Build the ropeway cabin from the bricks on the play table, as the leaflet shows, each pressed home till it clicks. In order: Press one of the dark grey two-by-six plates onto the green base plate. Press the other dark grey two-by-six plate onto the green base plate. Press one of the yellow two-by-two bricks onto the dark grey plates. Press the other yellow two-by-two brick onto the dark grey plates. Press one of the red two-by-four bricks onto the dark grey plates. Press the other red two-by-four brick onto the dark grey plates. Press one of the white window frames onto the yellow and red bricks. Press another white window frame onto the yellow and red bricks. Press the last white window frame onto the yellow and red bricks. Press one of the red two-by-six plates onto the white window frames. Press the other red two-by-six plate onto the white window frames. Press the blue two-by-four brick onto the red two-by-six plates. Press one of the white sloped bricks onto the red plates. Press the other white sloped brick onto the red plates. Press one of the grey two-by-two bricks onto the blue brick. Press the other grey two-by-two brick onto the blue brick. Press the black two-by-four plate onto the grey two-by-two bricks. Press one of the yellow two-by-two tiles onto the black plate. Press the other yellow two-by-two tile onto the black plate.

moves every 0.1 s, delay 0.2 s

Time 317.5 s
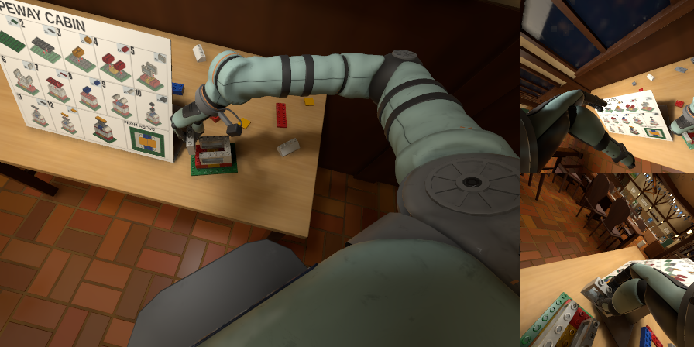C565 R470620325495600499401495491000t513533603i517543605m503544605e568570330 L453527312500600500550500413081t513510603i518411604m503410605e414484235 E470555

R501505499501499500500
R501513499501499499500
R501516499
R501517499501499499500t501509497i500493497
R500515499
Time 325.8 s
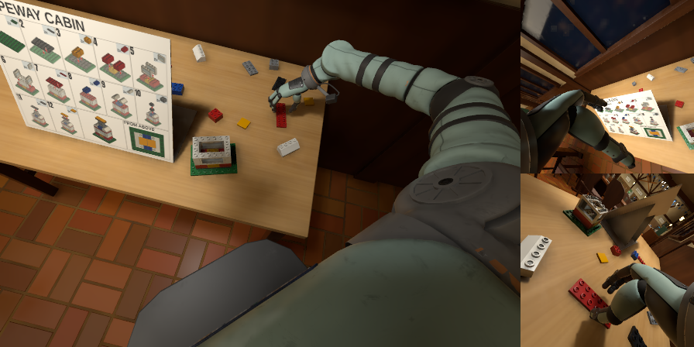C565 R532639370496600500400496500038t513514604i518564605m503565605e596569317 L453527312500600500550500413081t513510603i518411604m503410605e414484235 E470555

Rt500499500i500501500m500499500
Rt500494501i499507501m500492497
Rt500486501i497516501m501479483
Rt500479499i496519499m502474467
Rt500481498i496517497m501482466
Rm501492477
Rm500499489
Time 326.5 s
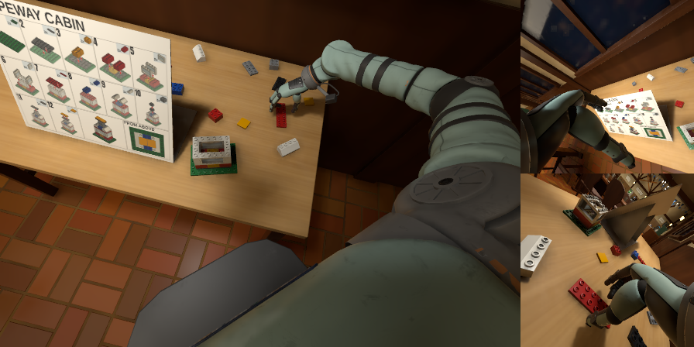C565 R532639370497600500400497500047t512502605i515579606m504545589e596569317 L453527312500600500550500413081t513510603i518411604m503410605e414484235 E470555

Rm500499494
Ri500501500
hold
hold
hold
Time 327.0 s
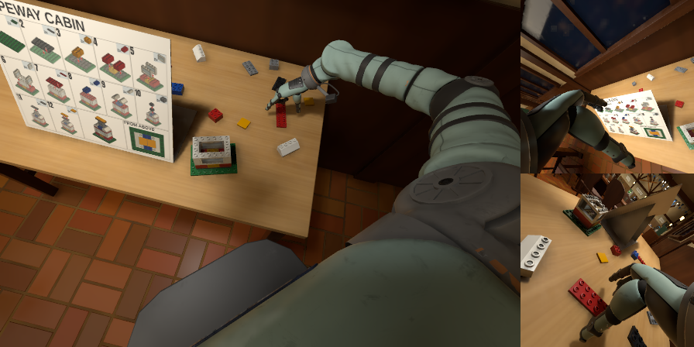C565 R532639370497600500400497500061t512490603i513589604m505537563e596569317 L453527312500600500550500413081t513510603i518411604m503410605e414484235 E470555

R500500499t501505501i500490499
R500502499500501499500t501509500i500484492
R499503500t500512496i500484489
R499504500501500499500t500513488i500489488
R499505500501500499500t500512487i500497494
R499505500500501498500t500509490i500497497
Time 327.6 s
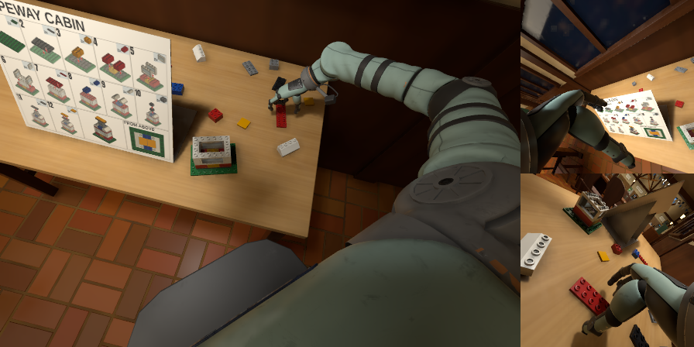C565 R532640370498600500400498501044t513498604i513573598m505537563e596570317 L453527312500600500550500413081t513510603i518411604m503410605e414484235 E470555

R499504500t499500501m500500499
R499502499501500499500t500503502i501494499m500500498
Rt500501499i500499500m501500500
Rt500504497i500497500m501500500
Rt500506497i500495499m500500498
